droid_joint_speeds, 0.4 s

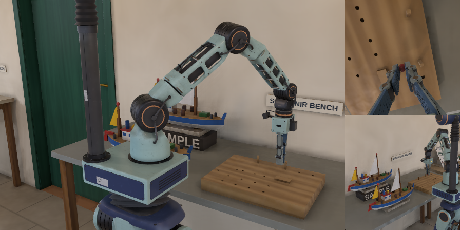R joints 39 46 14 87 -13 48 -109, 520 -277 61, 1 0 -100, 100 -2 1, 14. Torso joints 446. Base. Camera -812 -680 609, 79 55 -26, 57 -82 -1

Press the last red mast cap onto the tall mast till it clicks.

[-0.23, -0.48, 0.02, 0.48, 0.10, -0.02, 0.47, 0.95, 0.000, 0.000, 0.000, 0.000]
